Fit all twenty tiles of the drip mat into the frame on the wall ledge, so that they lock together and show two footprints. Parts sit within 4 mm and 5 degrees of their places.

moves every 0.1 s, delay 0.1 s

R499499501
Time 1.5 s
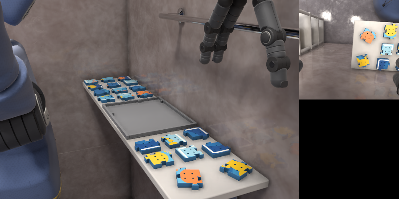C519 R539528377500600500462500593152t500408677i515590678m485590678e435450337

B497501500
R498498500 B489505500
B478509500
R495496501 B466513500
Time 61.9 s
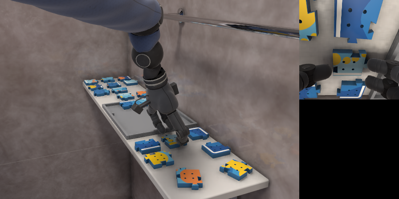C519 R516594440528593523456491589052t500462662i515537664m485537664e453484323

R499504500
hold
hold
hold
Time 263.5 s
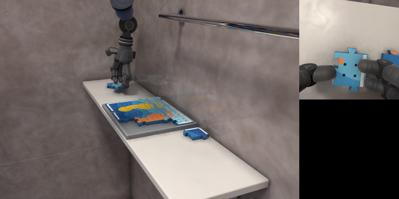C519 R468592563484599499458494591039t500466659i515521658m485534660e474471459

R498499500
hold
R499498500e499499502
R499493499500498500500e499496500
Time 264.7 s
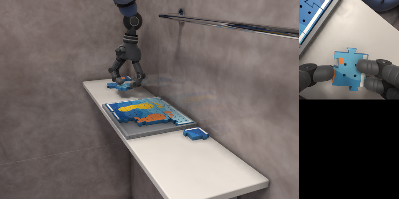C519 R475588544487599492415493552038t500466659i515520657m485534661e473457451

R513499460499464500500
R514499460499464500500
R514499460500464500500e501488478
R514499460500464500500e506498470
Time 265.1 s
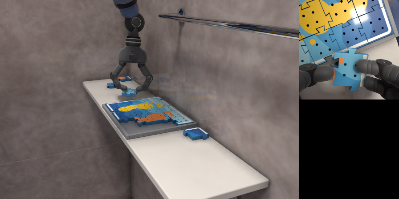C519 R481588527493599486400493499038t500466659i515520657m485534661e471448444

R513499460500464500500e510507465
R513499461499464500500e507503466
R513498462499463499500e505501464
R513498462499463499500i500499500m500488495e505503461
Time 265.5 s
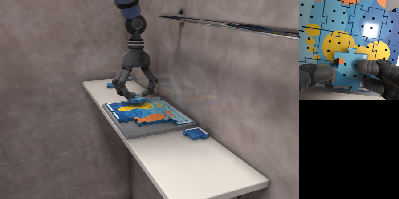C519 R488589509501599485415493448038t500466659i515520657m485534661e474447429

R514499461500463500500e503501459
R516499462500464500500e504508454
R518498462499463500500e503508452
R520498463499464500500e502511451
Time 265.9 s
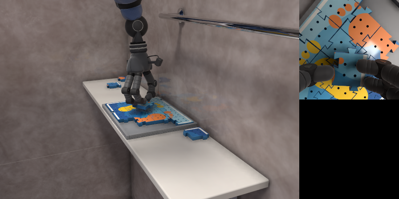C519 R495589493509599488454493411038t500466659i515519657m485534660e475448410

R522497464500464499500e500513448
R521498464500465499500e499519445
R521498466499466500500e497519447
R521500471499470500500e496515458
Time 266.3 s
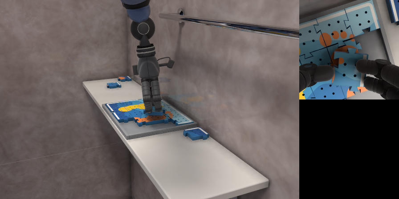C519 R504588477514599494506493400038t500466659i515519657m485534660e475452388

R518502479500477499500e497516468
R511505488500486499500e500518479
R504508496500494500500e503520490
R500505501e504515499
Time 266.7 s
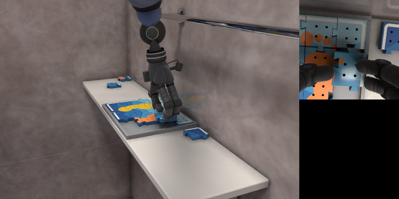C519 R512590467515599499540493408038t500466659i515519657m485534660e474459373

Re502507499
hold
R499499500
hold
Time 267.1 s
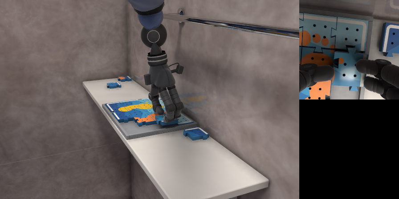C519 R512592467515599499541493409038t500466659i515519657m485534660e474462373

R500500501
R500500502
R499500503
R499500502
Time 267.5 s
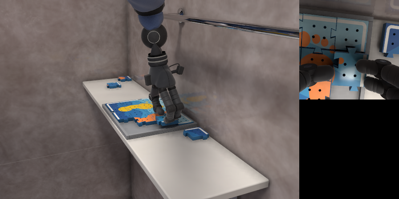C519 R513592467515599499541493409038t500466659i515519657m485534660e475462373

R499501501
R499503500
R499504501
R500503501
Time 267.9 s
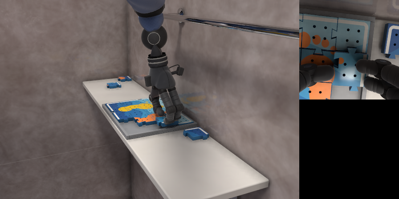C519 R513593468515599499541493409038t500466659i515519657m485534660e475463373

R500501501
R499499500
Rt500507498m500487494
hold
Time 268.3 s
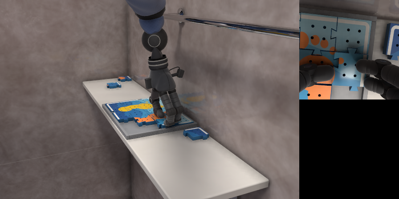C519 R513595468515599499541493409038t500466659i515519657m485534660e475464374

Rt500506498m500490496
Rt500502499m500497499
R498497501t500500501i500501500m500501502
R498495500t500499502i500502500m500503504
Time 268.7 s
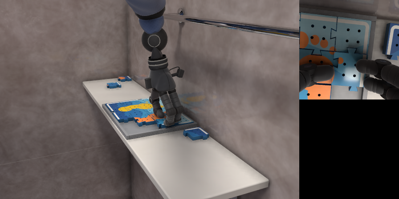C519 R513595468515599499541493409038t500465660i515519657m485534660e475464374

R499494500t500497505i500504500m500504506
R499493500t500498503i500511501
R499491501t500499500i500515506m500501500
R498487501t500499498m500499498
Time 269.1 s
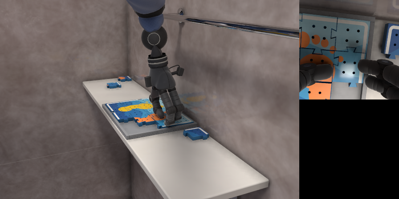C519 R513593468515599499541493409045t500463664i515523657m485538665e475463373

R495485503i500508504
R487484514t500499499i500503502
R480486529i500502501
R476491541500500500500e507495534
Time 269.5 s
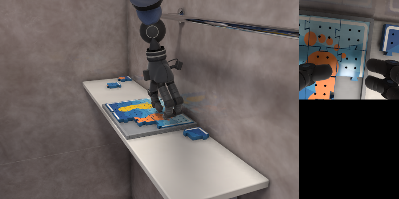C519 R511588470515599499541493409051t500462662i515536663m485537664e474460374

R475496548t500499501e508496541
R474498551e508499546
R475499551501501500500e506499547
R476500552e505502548
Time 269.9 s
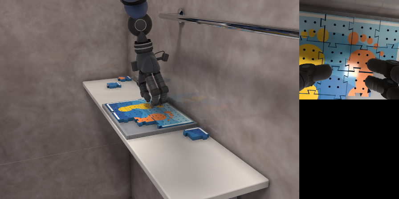C519 R501586489515599499541493409052t500462662i515537664m485537664e477457391

R477501553
R477503554500500500500
R477504555
R474503555e499507553
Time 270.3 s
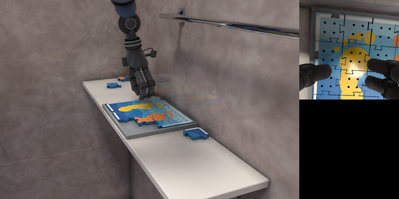C519 R492587511515599499540493408053t500461663i515537664m485537664e479458413

R473503552501501500500e496505551
R472502552
R474503551
R474501553
